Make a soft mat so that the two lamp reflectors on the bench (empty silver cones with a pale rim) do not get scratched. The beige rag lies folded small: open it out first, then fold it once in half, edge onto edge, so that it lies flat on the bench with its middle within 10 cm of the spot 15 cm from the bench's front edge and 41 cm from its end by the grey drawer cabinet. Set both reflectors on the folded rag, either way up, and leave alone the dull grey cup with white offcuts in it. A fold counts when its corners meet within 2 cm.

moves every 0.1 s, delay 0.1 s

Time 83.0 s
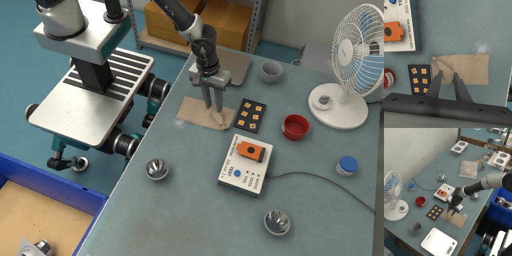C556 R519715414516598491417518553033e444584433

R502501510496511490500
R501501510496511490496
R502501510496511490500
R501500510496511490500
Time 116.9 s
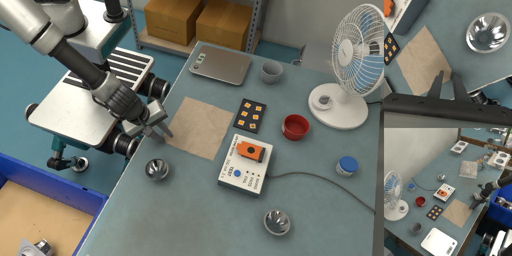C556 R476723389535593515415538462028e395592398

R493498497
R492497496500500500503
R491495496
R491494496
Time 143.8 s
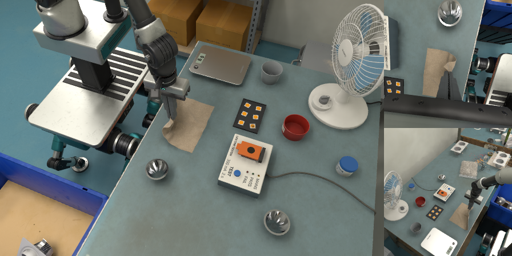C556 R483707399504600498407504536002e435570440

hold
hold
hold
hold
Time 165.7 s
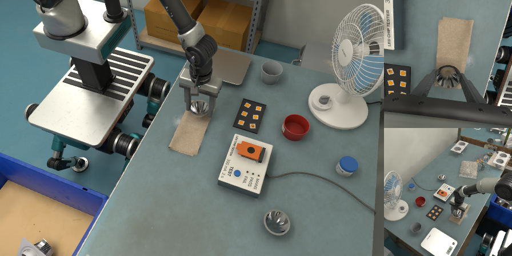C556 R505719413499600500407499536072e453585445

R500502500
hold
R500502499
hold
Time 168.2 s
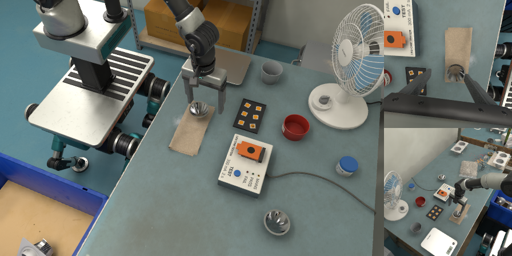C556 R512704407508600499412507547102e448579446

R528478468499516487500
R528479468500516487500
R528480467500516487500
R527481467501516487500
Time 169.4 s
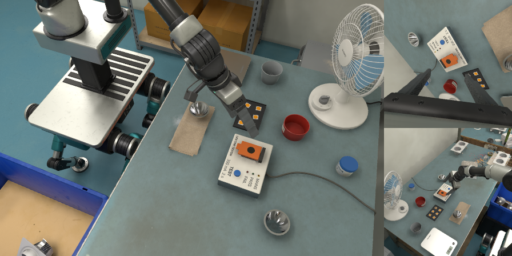C556 R538684373547587485463535586104e444581435

R520484465503515486500
R519484464503516486500
R518484465503516486505
R517485465503515486500
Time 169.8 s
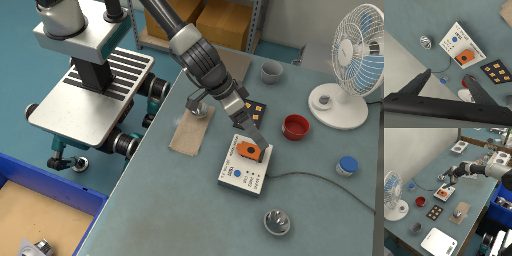C556 R545678361557579478486536592104e443585430

R516485464504515486497
R515486464504515486500
R515486464504515485500
R513487464504515485500
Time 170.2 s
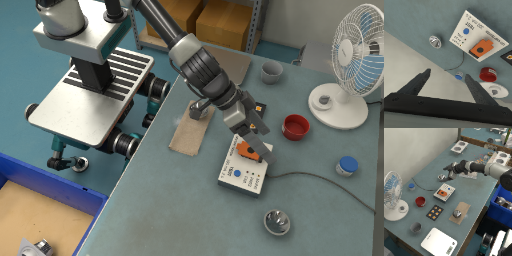C556 R550673348565570471508532594106e444590426

R512488463504514485500
R510488462504514486500
R510488463504514485505
R509488464503514485500
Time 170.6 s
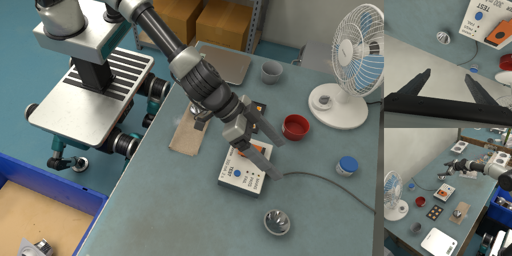C556 R554669336570561463529524593108e444596421

R507490464503514485500
R506492464504514485500
R505492463504514485500
R504494465504513485500
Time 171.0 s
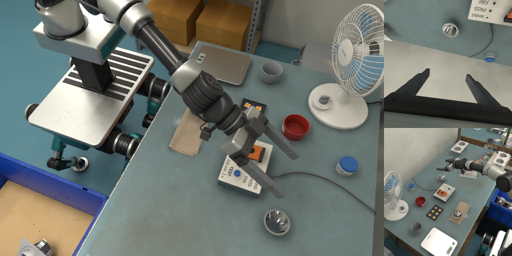C556 R556666323573550453548512587111e444603416

R504494470503511487503
R502495477502509490500
R501496483501506492497
R501498490501504495500
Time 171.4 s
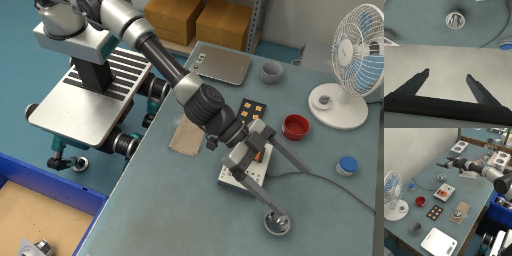C556 R557664313573542446559501581114e445612413

hold
R501499499
hold
hold
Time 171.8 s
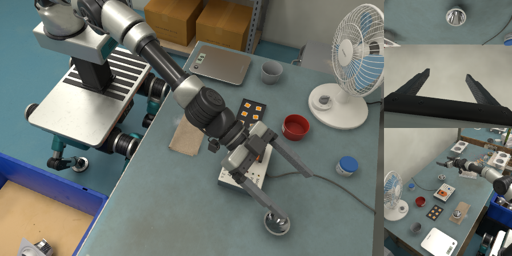C556 R557664312573540444561499579111e445615412

R500500500499500500503
hold
R500500500500500500497
hold
hold
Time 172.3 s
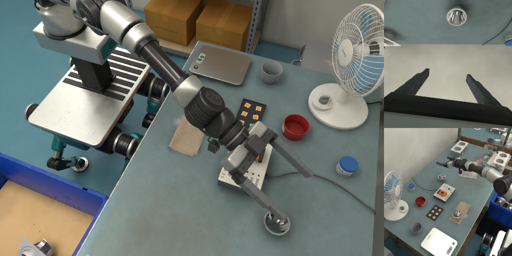C556 R557664311573539444561499579112e444615412

hold
hold
R500501500
R500506500500500500503e500505500
R500512500e500512500
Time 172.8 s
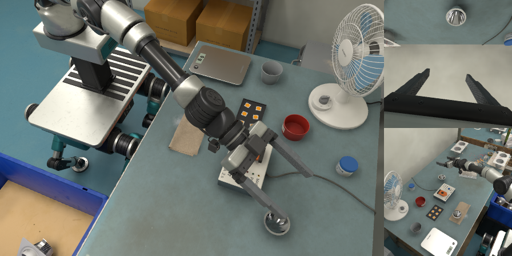C556 R557664312573539444561499579112e445615412

R500520500500500500497e500520500
R500526500e500526499
R500532500e499530498
R499532499e499530498
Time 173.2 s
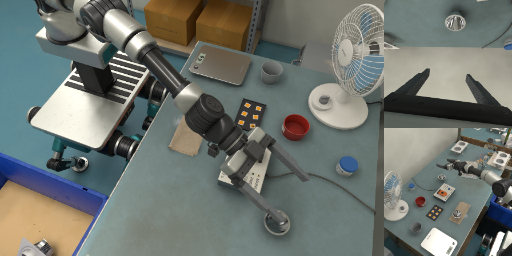C556 R557671312573539444561499579112e445620412

R500530500e499529499
R500528500e500528500
R500528500500500500503e500528500
R500528500e500527500
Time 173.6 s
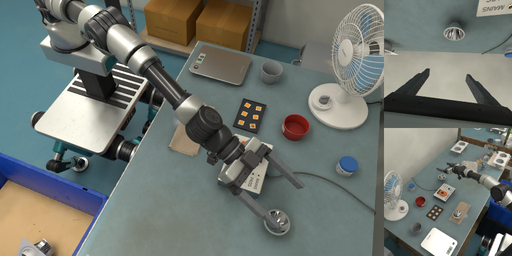C556 R557681311573539444561499579112e444631412

R500525500500500500497e500526500
R500526500e500526500
R500526500e500526500
R500526501e500525500
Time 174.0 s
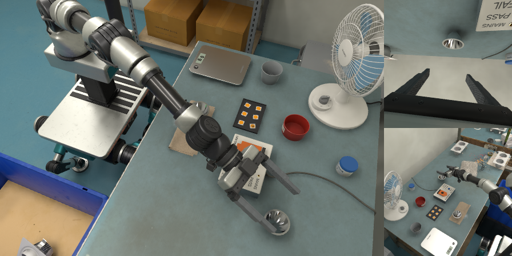C556 R557691311573539444561499579112e444640412

R500526500e500526500
R500525500e500526500
R500526500e500527500
R500524500500500500503e501526501
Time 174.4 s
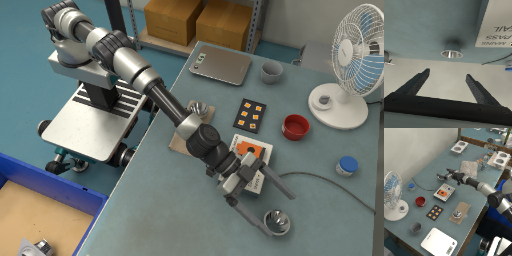C556 R557700311573539444561499579112e444649412

R500520500e501522502
R500512500500500500497
hold
hold
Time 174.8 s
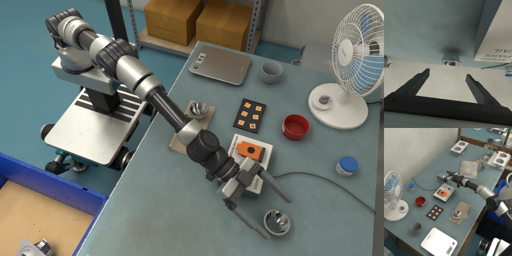C556 R557706312573539444561499579112e445656412

hold
R500502500
hold
R500501500500500500503
hold
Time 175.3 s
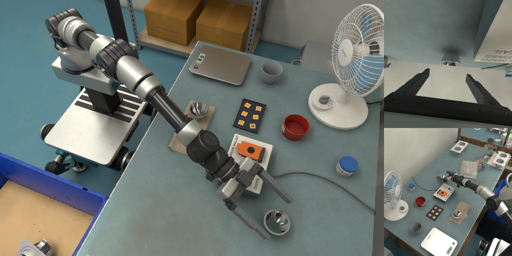C556 R557706312573539444561499579112e445657412

R500500500500500500497
hold
hold
hold
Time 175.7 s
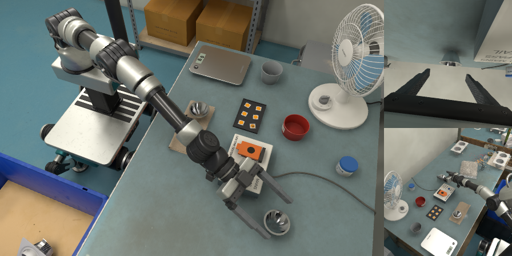C556 R557706312573539444561499579110e444657412

R501502500
R501503499
R502505499
R502506499500500500503
R503506499500500500497
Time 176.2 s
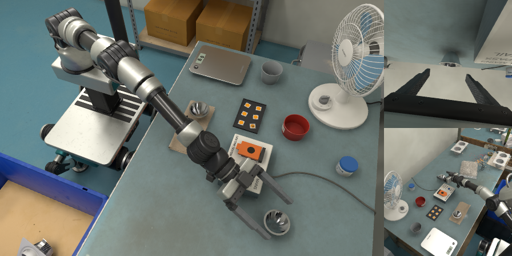C556 R558707311573539444561499579110e445658412

R502506498500500500497
R502506498
R503507499500500500497
R503507500
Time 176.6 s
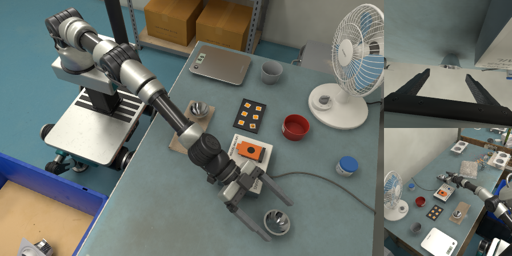C556 R558709311573540444561499579110e446661412

R503506499500500500497
R502507499
R502508499
R502507499499500500497
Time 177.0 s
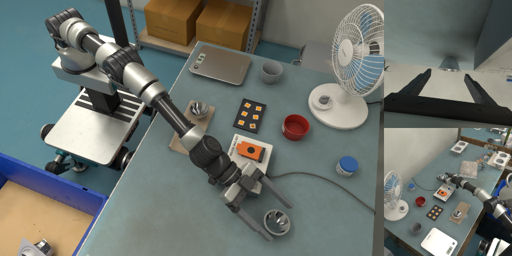C556 R559712311573540444561499579102e447664413

R502507499
R502507499
R501506499500500500497
R501506500
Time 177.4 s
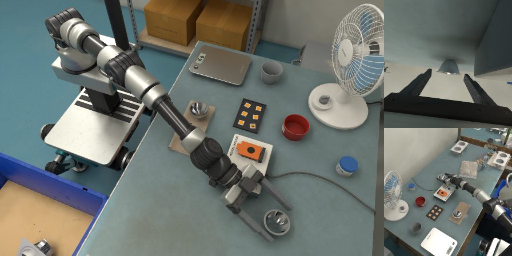C556 R560714310573539444561500579096e448667413

R501506500
hold
hold
hold
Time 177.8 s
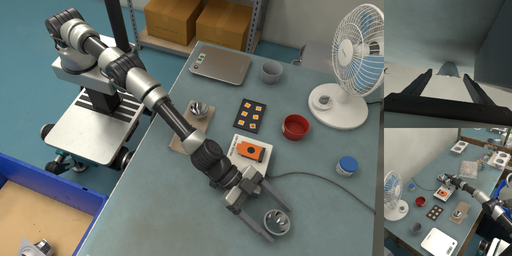C556 R560716310573540444561499579096e448670413

R500500500500500500497
hold
R500500500500500500497
hold
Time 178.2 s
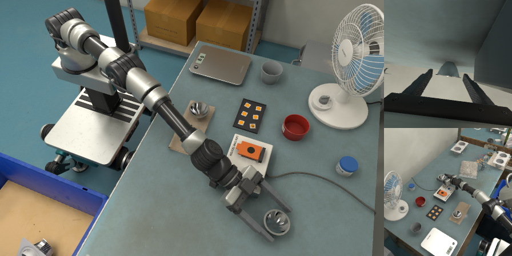C556 R560716310573539444561499579093e448670413

R500500500500500500497
hold
R500500500500500500497
hold
